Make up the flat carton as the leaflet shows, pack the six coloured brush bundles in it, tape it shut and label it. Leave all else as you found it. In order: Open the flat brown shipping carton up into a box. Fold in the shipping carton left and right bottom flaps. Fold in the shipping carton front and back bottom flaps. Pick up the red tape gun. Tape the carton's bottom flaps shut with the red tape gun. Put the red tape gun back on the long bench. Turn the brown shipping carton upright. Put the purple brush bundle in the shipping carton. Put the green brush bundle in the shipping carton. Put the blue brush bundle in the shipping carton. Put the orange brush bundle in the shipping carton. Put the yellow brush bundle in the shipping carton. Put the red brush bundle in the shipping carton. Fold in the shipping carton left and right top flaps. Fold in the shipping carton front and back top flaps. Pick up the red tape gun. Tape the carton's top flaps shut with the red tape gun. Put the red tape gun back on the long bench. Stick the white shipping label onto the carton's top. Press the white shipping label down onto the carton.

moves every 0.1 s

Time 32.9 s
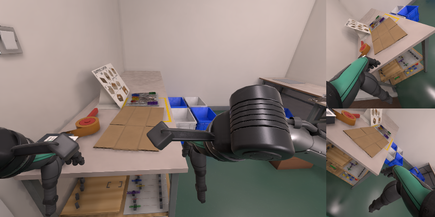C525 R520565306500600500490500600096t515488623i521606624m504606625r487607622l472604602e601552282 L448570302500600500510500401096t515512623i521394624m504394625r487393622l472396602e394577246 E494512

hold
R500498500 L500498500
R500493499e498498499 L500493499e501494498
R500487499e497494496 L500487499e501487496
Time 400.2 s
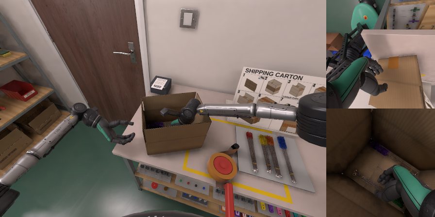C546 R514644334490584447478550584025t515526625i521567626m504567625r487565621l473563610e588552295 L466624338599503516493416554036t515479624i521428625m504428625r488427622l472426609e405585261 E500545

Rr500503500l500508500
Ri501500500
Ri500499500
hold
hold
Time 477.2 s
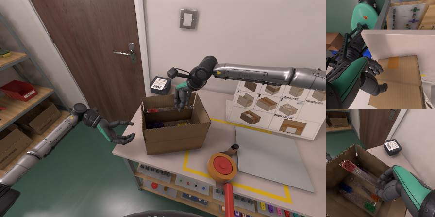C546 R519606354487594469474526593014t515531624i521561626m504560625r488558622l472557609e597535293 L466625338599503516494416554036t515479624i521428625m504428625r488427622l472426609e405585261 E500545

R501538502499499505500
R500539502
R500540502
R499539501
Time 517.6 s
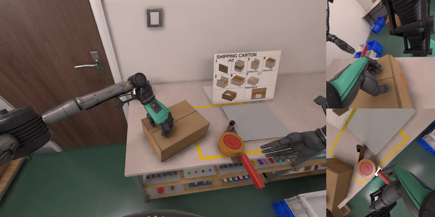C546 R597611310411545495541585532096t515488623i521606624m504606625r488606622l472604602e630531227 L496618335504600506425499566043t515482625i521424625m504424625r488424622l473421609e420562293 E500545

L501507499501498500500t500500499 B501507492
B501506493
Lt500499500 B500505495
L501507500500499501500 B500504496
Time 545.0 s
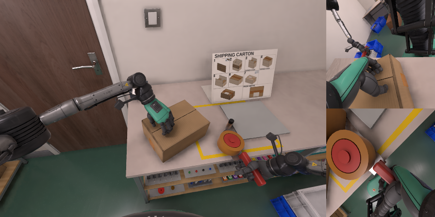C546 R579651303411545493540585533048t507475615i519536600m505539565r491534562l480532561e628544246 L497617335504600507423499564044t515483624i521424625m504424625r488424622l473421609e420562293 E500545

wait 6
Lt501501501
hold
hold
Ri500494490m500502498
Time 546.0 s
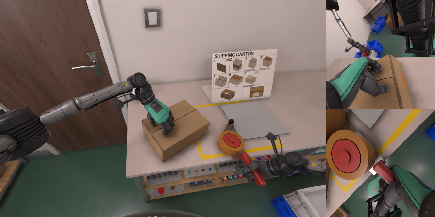C546 R579651303411545493540585533048t507475615i519536600m505539565r491534562l480532561e628544246 L497617335504600507423499564043t515483625i521424625m504424625r488424622l473421609e420562293 E500545

Rm500503497r499503496
Ri500495493r499503495 Li501500501
Ri500500501m500503496
Ri500502504
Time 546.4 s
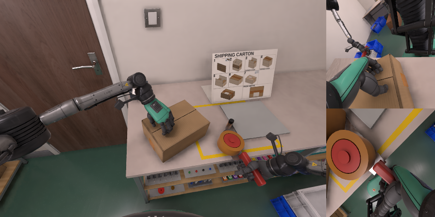C546 R579651303411545493540585533045t507475615i519531592m505539565r490534562l480532561e628544246 L497617335504600507423499564043t515483625i521424626m504424625r488424622l473421609e420562293 E500545

Rt499501500r499502494
Rt499500500m501503495 Li500499500
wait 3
Li500499500
Lt500501500i500499500
Li500499499
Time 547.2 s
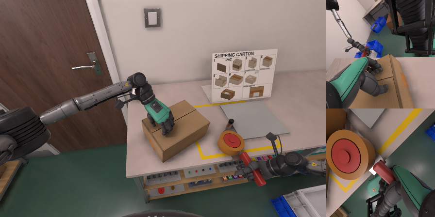C546 R579651303411545493540585533046t506475615i519533595m506539565r490534562l480532561e628544246 L497617335504600507423499564043t515483625i521424626m504424625r488424622l473421609e420562293 E500545

hold
hold
hold
Lt500501499
hold
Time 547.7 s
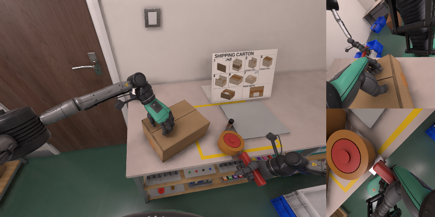C546 R579651303411545493540585533046t506475615i519533595m506539565r490534562l480532561e628544246 L497617335504600507423499564044t515483624i521424625m504424625r488424622l473421609e420562293 E500545

hold
Lt500501500i500500501m499500500
Lt500500501i500499501
Lt500494500i500502500m500502499
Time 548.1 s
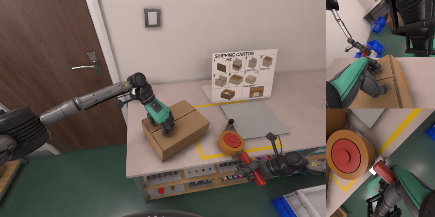C546 R579651303411545493540585533046t506475615i519533595m506539565r490534562l480532561e628544246 L497617335504600507423499564044t515483624i521424625m504424625r488424622l473421609e420562293 E500545

Lt501489499i500505499m500503499
hold
Ri500497492m499502498r500504497 L500504499t501493499i500504500m500501500
Rm498503497 Lt500499500i500502500m500499500
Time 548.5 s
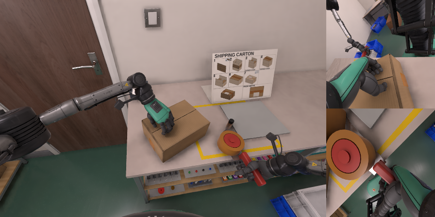C546 R579651303411545493540585533046t506475615i519532593m506539565r490534562l480532561e628544246 L497617335504600507423499564034t515476623i521426625m504427625r488424622l473421609e420562293 E500545

Ri500498494m498504497r501504497 Lt500502501i500501501
Ri500500501 Lt500503501i500500501
Rm500503496r500503495 Lm500499501
Rm501503495 Lt500504501i500499500
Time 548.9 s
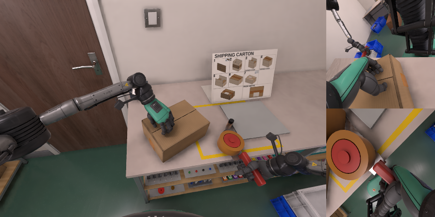C546 R579651303411545493540585533045t506475615i519531590m505540565r491534563l480532561e628544246 L497617335504600507423499564035t515476624i521427626m504425625r488424622l473421609e420562293 E500545

Rt499500500i500501501m502503495r499502494 Li500498500
hold
Lt500504500
Lm500499500
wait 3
Ri500498493m499502498r499503497 Li500498500
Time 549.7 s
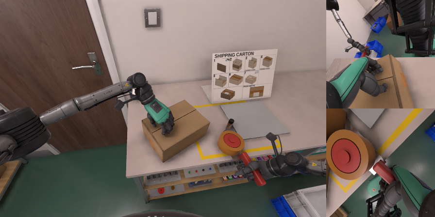C546 R579651303411545493540585533046t505475615i519532590m506539565r491534562l480532561e628544246 L497617335504600507423499564038t515479624i521427625m504424626r488424622l473421609e420562293 E500545

Rm498503497
Rr499503496
Ri500501500m499503496
Ri500501502m500503495r500503495 Lt500503501
Rm501503495r500502494
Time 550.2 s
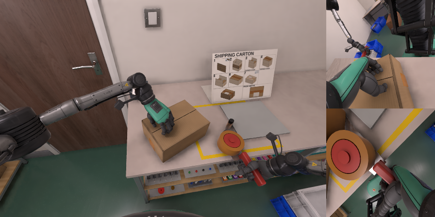C546 R579651303411545493540585533046t505475615i519531586m505539565r491534562l480532561e628544246 L497617335504600507423499564038t515479624i521426625m504424626r488424622l473421609e420562293 E500545

Rt499500500m502502494
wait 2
Ri500500493m499502498r499503497
Rm499504498
Rt501500500i500499495
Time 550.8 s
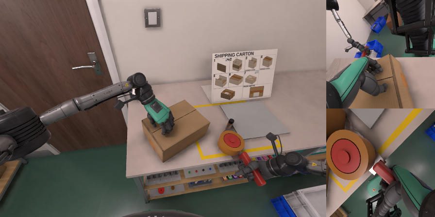C546 R579652303411545493541585533046t504475615i519531581m505539565r490534563l480532561e628544246 L497617335504600507423499564039t515479624i521426625m504424626r488424622l473421609e420562293 E500545

Ri499500500
Ri500500502m500503496r500503495
Rt499500500
Ri500500502m500503495r500502494
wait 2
Ri500500494m501501497r499503496
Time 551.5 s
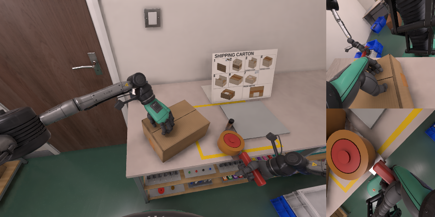C546 R579652303411545493541585533046t503475615i519531583m505540565r491534562l480532561e628544246 L497617335504600507423499564039t515479624i521426625m504424626r488424622l473421609e420562293 E500545

Rm501502497
Rm501503495
Ri500501500
Ri500500501r499503495
Ri500500502m500503495
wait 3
Rt494504501m499502498r500503496
Rt494505501m499503497
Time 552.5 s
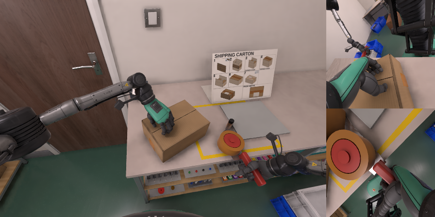C546 R579652303411545493541585533045t502475616i519532580m506539565r490534562l480532561e628544246 L497617335504600507423499564039t515479624i521426625m504424626r488424622l473421609e420562293 E500545

Rt496503501r501503495
Rt501499500m500503496
Rt503497500m500503495r500502494
Rr499502493
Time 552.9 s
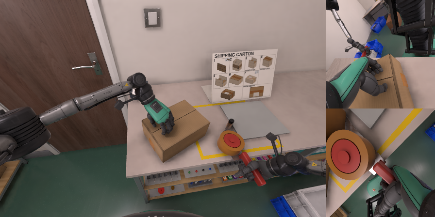C546 R579652303411545493541585533040t500481618i519532580m505540565r491534562l480532561e628544246 L497617335504600507423499564039t515479624i521426625m504424626r488424622l473421609e420562293 E500545

Rt496500499m501502494
hold
hold
Rt499500500i500501495m500502499r499504497
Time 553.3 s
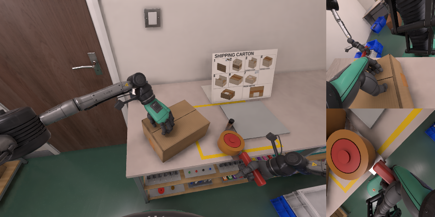C546 R579652303411545493541585533039t497481617i519532580m506539565r491534562l480532561e628544246 L497617335504600507423499564039t515479624i521426625m504424626r488424622l473421609e420562293 E500545

Rt502500500m499503498
Rm499504497
Rt502498499i500500499
Rt500499500m500503495r499503495
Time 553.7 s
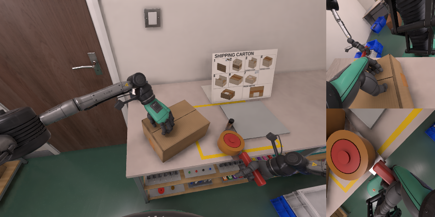C546 R579651303411545493541585533040t499481617i519533575m505540566r490535563l480532561e628544246 L497617335504600507423499564039t515479624i521426625m504424626r488424622l473421609e420562293 E500545

Ri500500501r500502494
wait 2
Rm501501498r500503496
Rm501501497r499503496
Rm501502496r499503495
Rm501502494
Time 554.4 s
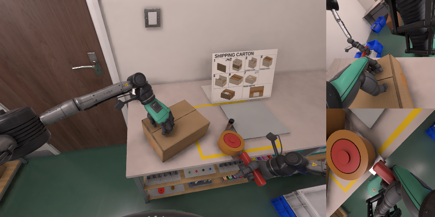C546 R579652303411545493541585533041t499481618i519533576m506539565r490534562l480532561e628544246 L497617335504600507423499564039t515479624i521426625m504424626r488424622l473421609e420562293 E500545

Ri500502495m500502494r499502494
Rr499502493
Rm499502494
Ri500500499r500502493
Ri500499501m499503495
hold
Rr500502494
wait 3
Ri501502496m501502499r499504497
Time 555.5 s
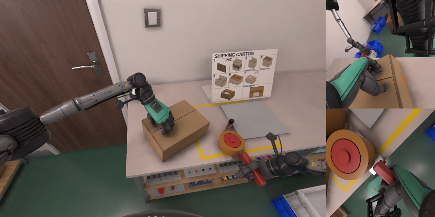C546 R579652303411545493541585532041t499481618i519534573m505539565r491534562l480532561e628544246 L497617335504600507423499564039t515479624i521426625m504424626r488424622l473421609e420562293 E500545

Rm501503498
Rm502504497r499504497
hold
Rm501503495r499503495
Ri500500501m499502494r500502494
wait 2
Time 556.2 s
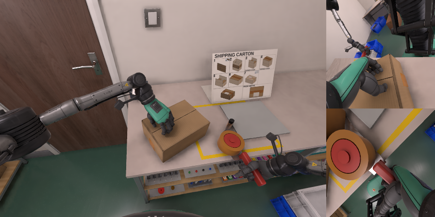C546 R579652303411545493541585533042t499481618i520537570m506540565r491534562l480532561e628544246 L497617335504600507423499564039t515479624i521426625m504424626r488424622l473421609e420562293 E500545

hold
Ri500502496m500501498r499503496
Ri499502495m499502497
Ri499502495r499503495
Ri499503496m499503496
Ri500503496m500503495r500502494
Rr500502493
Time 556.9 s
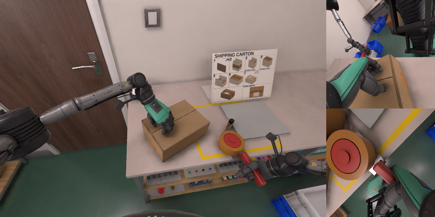C546 R579652303411545493541585533044t499481618i519540565m505540565r490534562l480532561e628544246 L497617335504600507423499564039t515479624i521426625m504424626r488424622l473421609e420562293 E500545

hold
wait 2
R501498501
R501494501 L500505500
R500490501
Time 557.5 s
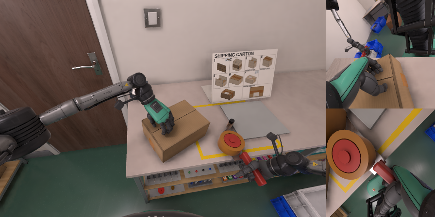C546 R579651303411545493541586532044t499481618i520540565m505540565r491534562l480533561e628543246 L497617335504600507423499564039t515479624i521426625m504424626r488424622l473421609e420562293 E500545

R500486501i502503497m500500498r500503497 L499506499
R500481501m501501497
R500475501i503503497m501501496 L499506499
R500472502502502501500m501502495r499503495
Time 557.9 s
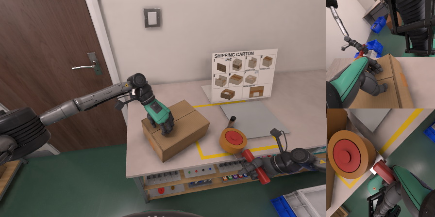C546 R579644303411545493541586531045t499481618i521541566m506540566r491535563l480533561e629540241 L497618334504600507423499564039t515479624i521426625m504424626r488424622l473421609e419562292 E500545

R499471506502504502500i501502496m500502494r499502494 L499506499
R496470517503507504500i500502495m500502493r498502493 L500506499
R494471526503508506500 L500506499
R495481520503506505500
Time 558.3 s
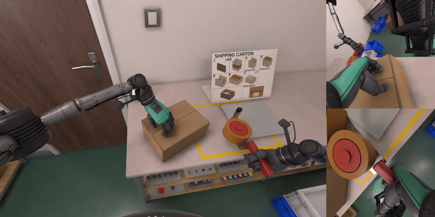C546 R578632310408540502539587530045t499481618i521541565m506540565r490535562l480533561e630537238 L497618335504600507423499564039t515480624i521427625m504424626r488424622l473421609e420563293 E500545

R499493509
R500499501
hold
R499498502502501500500
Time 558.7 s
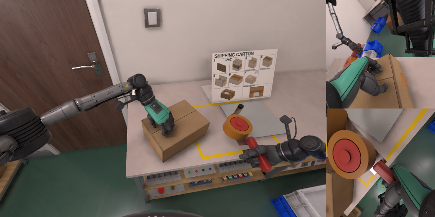C546 R577630312408538504537588529045t499481618i521541565m506540565r490535562l480533561e630537238 L497618334504600507423499564039t515480624i521427625m504424626r488424622l473421609e420563293 E500545

R498491514503505502500 L499506500
R496482527504509505500
R496479533505512507500
R497479534504513508500
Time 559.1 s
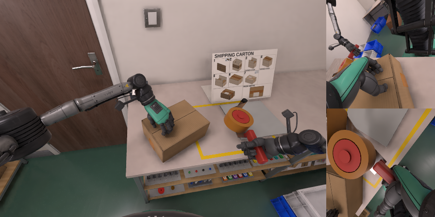C546 R576624321406531516535589528045t499481618i521541565m506540565r490535562l480533561e630537239 L497618335504600507423499564039t515480624i521427625m504424626r488424622l473421609e420563293 E500545

R498479532504513508500
R499478533504513508500
R499479531503512509500
R499478531503512509500
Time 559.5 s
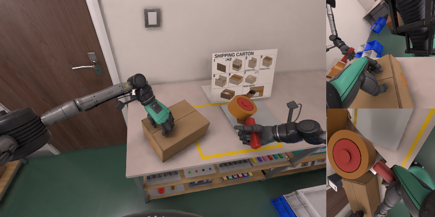C546 R575615335408518534528593525045t499481618i521541565m506540565r490535562l480533561e629538242 L497618335504600506423499564039t515480624i521427625m504424626r488424622l473421609e420563293 E500545

R501478530503513508500
R503478530503513508500
R504478529503512509500
R504478528503512509500e499498509
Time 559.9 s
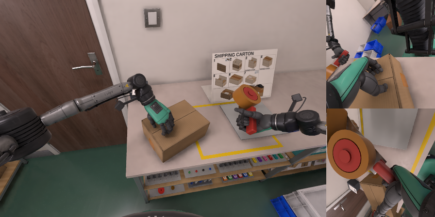C546 R576605348414505550519596523045t499481618i521541565m506540565r490535562l480533561e629538245 L497618334504600506423499564039t515480624i521427625m504424626r488424622l473421609e420563293 E500545

R504478527502512509500
R504478527502512508500
R505481525501512508500
R505480526502512509500
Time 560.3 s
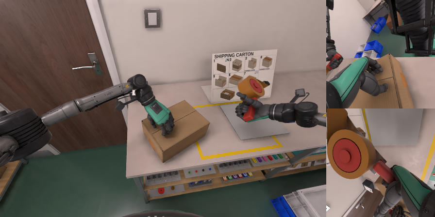C546 R579597359424493564509597522045t499481618i521541565m506540565r490535562l480533561e628538249 L497619335505600506423499564039t515480624i521427625m504424626r488424622l473421609e420563293 E500545

R506480525501512509500
R506482524501512509500
R506482522501511510500
R506484520500511510500
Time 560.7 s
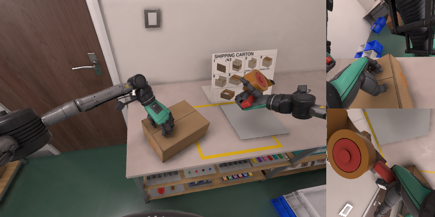C546 R582589370438482576497598521045t499481618i521541565m506540565r490535562l480533561e627539252 L497618335505600506423499564039t515480624i521427625m504424626r488424622l473421609e420563293 E500545

R508483520500511509500
R508484520500511509500
R509484520500511510500
R508485519500511510500
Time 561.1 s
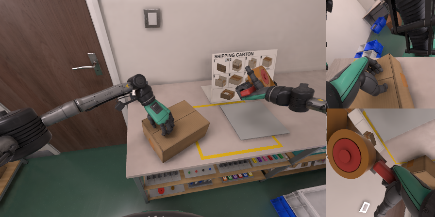C546 R586582378454474585485596522045t499481618i521541565m506540565r490535562l480533561e626540255 L497618335505600506423499564039t515480624i521427625m504424626r488424622l473421609e420563293 E500545

R508486517499510510500
R508487516499510510500
R508488517499510510500
R508490516498510510500
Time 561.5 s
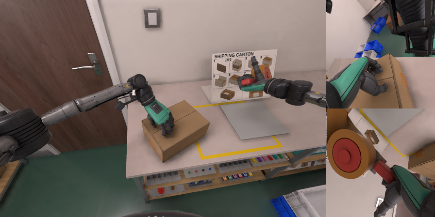C546 R590576385472469591472593523045t499481618i521541565m506540565r490535562l480533561e625540258 L497618335504600506423499564039t515480624i521427625m504424626r488424622l473421609e420563293 E500545

R508490516498510511500
R508491515498509511500
R508493513498509511500
R508492512498509511500
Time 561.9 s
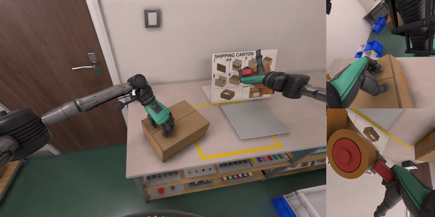C546 R594572392490468594459588525045t499481618i521541565m506540564r490535562l480533561e624540261 L497618335504600506423499564039t515480624i521427625m504424626r488424622l473421609e420563293 E500545

R507494511497509511500
R507494511497508511500
R507496511497508511500
R506498510497508511500
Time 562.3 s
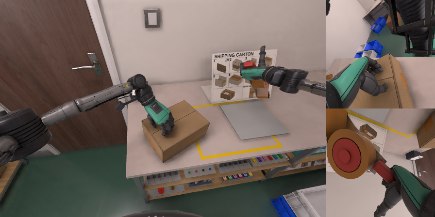C546 R598570396507472596447580527045t499481618i521541565m506540564r490535562l480533561e622539264 L497618335505600506423499564039t515480624i521427625m504424626r488424622l473421609e420563293 E500545

R506497510496508512500
R505498509496508512500
R504499508496507512500
R504501507495507512500
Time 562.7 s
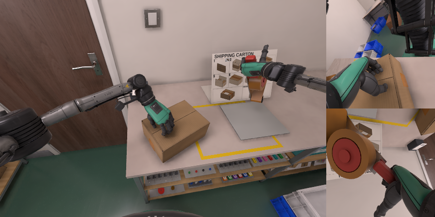C546 R601570400522480595436571530045t499481618i522541565m506540564r490535562l480533561e621538268 L497618335505600506423499564039t515480624i521427625m504424626r488424622l473421609e420563293 E500545

R503501508495507512500
R502502507495507512500
R500503507495506512500
R499502506495506513500
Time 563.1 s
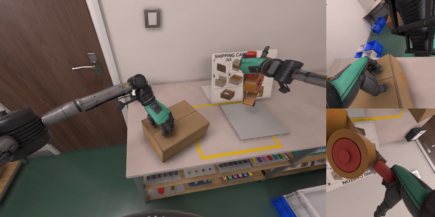C546 R602571402534491594426560532045t499481618i522541565m506540564r490535562l480533561e619536271 L497618335504600506423499564039t515480624i521427625m504424626r488424622l473421609e420563293 E500545

R499503505494506513500
R498504504494506513500
R498504504494505513500
R498504504494505514500i499501498m499501499r500503496
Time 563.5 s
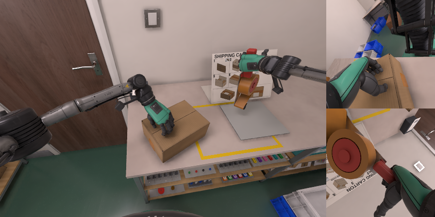C546 R603574404542506591419547535045t499481618i522541565m506540564r490535562l480533561e617533274 L497618335505600506423499564039t515480624i521427625m504424626r488424622l473421609e420563293 E500545

R496503504495505514500t498501500i498502497r501503496
R495504504494505513500t497502500i498504497m499502499
R493505503494504514500i498503496m499503497r501503495
R492504503494504514500m499503496r501502494
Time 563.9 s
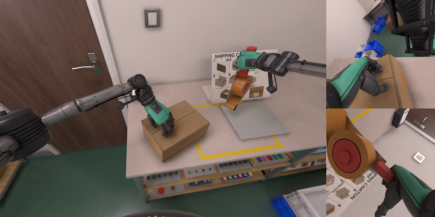C546 R601575406545521587413532537044t496482617i519542566m505540566r491535563l480533561e615530277 L497619335504600506423499564039t515480624i521427625m504424626r488424622l473421609e420563293 E500545

R491507502494503514500t499501500i500502494m500502494r500502493
R490505503494503514500
R490505502493503515500
R489504502493503515500
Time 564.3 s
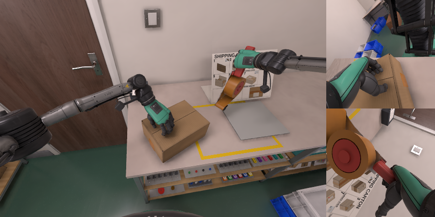C546 R597579407543537583410517539043t495483617i520541565m505540565r491535562l480533561e610523282 L497618335504600506423499564039t515480624i521427625m504424626r488424622l473421609e420563293 E500545

R489503501494503514500t499501500i502501498m501500499r499503496
R488504500494503514500t498502500i503502497m501500498
R487503500493502515500m501501497r498503496e490492507
R487503499493502514500i502502496r498502494e493496505
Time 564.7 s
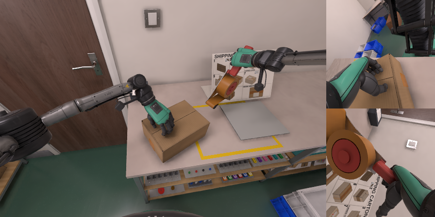C546 R593580407537551578409501542041t494484617i522541566m506540566r490535563l480533561e605517286 L497618335505600506423499564039t515480624i521427625m504424626r488424622l473421609e420563293 E500545

R491504498495501510500i500502495m500502495e496498503
Rt500499500i499502494m499502494r499502493e497497502
R499499500e498497502
Re497497502
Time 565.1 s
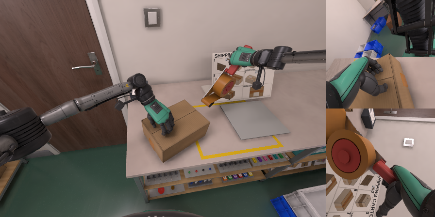C546 R591581406533556576410496543042t493483617i521541565m505540565r490535562l480533561e604517286 L497618334505600506423499564039t515480624i521427625m504424626r488424622l473421609e420563293 E500545

Ri500502498m500501499r501503496e498497501
Ri500503497e498498501
Ri499504497m501502498r502503496e498496501
Rt499501500i499503496m501503496r501503495e497497502
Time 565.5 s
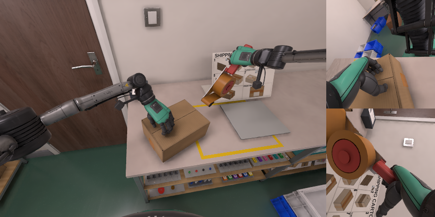C546 R591581406533556576410496543042t494483617i520541566m505540566r491535563l480533561e604516286 L497618334505600506423499564039t515480624i521427625m504424626r488424622l473421609e420562293 E500545

Rt498502500i499502495m500503495r501502494e498497501
Rt497502500i500502494m500502494r499502493e498497501
Re498496501
Re498497501
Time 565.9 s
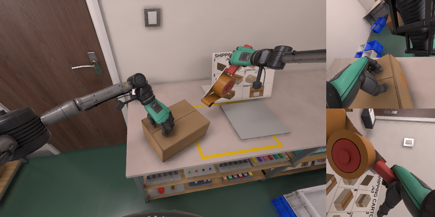C546 R591581406533556576410496543041t491485617i520541565m506540565r491535562l480533561e604516286 L497618334504600506423499564039t515480624i521427625m504424626r488424622l473421609e420562292 E500545

Re498498501
Ri501501498m500500499r499503496e498497501
Ri501502497m499500498e498496501
Ri502503496m499501498e498497501
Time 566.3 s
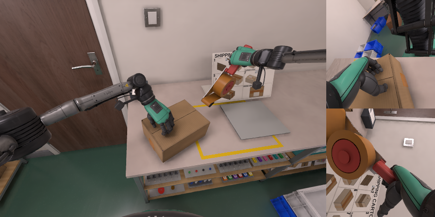C546 R590581407533556576410496543040t491485617i521541566m506540566r490535562l480533561e604516286 L497618334504600506423499564039t515480624i521427625m504424626r488424622l473421609e420562292 E500545

Ri501502495m499502496r499502494e498498501
Rm499502495e498497501
Ri500502494m500502494r500502493e498497501
Re498497501
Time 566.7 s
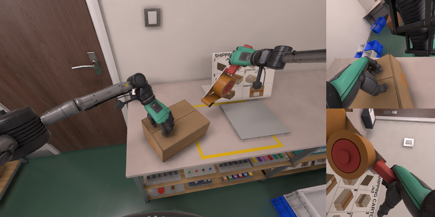C546 R590581406533556576410496543040t491485617i521541565m505540565r490535562l480533561e604516286 L497618334505600506423499564039t515480624i521427625m504424626r488424622l473421609e420562292 E500545

R499502500e497498502
R500511501497501503500 L499506499
R502522501496502504500
R503527502495502504500
